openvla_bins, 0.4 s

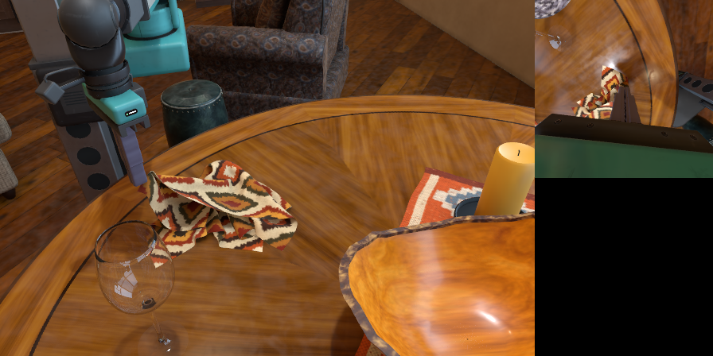R -225 -3 736, 5 79 62, -63 -45 63, 1. Camera 580, -5 -79 -62

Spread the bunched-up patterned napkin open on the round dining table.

106 128 191 128 128 128 0
